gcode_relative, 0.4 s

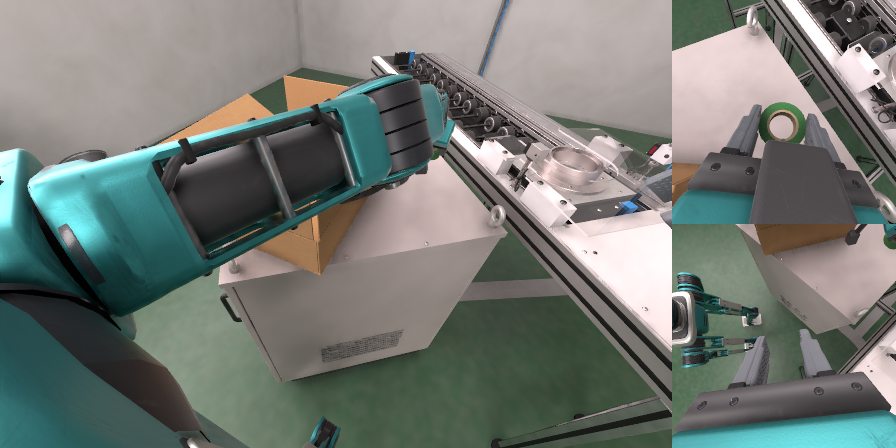R 420 -140 1094, -2 50 -86, 100 6 0, 43. L 762 135 895, 70 1 -71, 2 -100 0, 60. Camera 110 39 1257, 60 34 -72, 49 -87 0

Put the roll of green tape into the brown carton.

T1 G91 G1 X0.0 Y-0.1 Z0.0
T2 G91 G1 X0.1 Y1.2 Z93.2 A0.0 B2.5 C-2.9 S48.3
